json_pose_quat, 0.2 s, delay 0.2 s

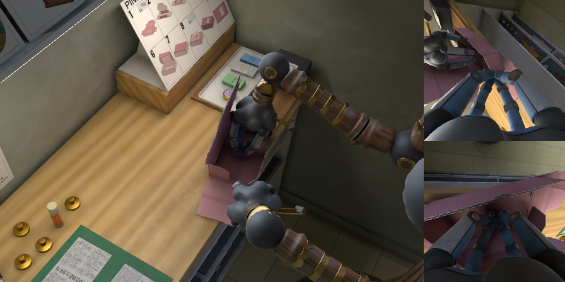R 556 -132 823, 7 32 -95, 63 72 29, 2, tips 0 -7 178, 7 2 177, 3 14 182, -7 5 180. L 454 33 878, 44 -62 -65, -82 1 -57, 0, tips 0 10 179, 9 0 180, 0 -9 180, -9 0 180. Base. Camera 171 737 1983, 32 -56 -77, -85 -53 4
{"right": {"position": [0.556, -0.132, 0.823], "rotation": [0.023, -0.335, -0.928, -0.163], "gripper": 0.002, "thumb": [0.000, -0.007, 0.178], "index": [0.007, 0.002, 0.177], "middle": [0.003, 0.014, 0.182], "ring": [-0.007, 0.005, 0.180]}, "left": {"position": [0.454, 0.033, 0.878], "rotation": [0.024, 0.565, -0.711, 0.418], "gripper": 0.000, "thumb": [0.000, 0.010, 0.179], "index": [0.009, 0.000, 0.180], "middle": [0.000, -0.009, 0.180], "ring": [-0.009, 0.000, 0.180]}, "base": [0.000, 0.000, 0.000]}

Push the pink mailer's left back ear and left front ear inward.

{"right": {"position": [0.558, -0.133, 0.810], "rotation": [0.023, -0.337, -0.927, -0.163], "gripper": 0.000, "thumb": [0.000, 0.016, 0.163], "index": [-0.024, 0.000, 0.154], "middle": [0.000, -0.027, 0.153], "ring": [0.027, 0.000, 0.152]}, "left": {"position": [0.447, 0.032, 0.868], "rotation": [0.026, 0.563, -0.711, 0.420], "thumb": [0.000, -0.015, 0.163], "index": [-0.028, 0.000, 0.152], "middle": [0.000, 0.027, 0.153], "ring": [0.028, 0.000, 0.153]}}
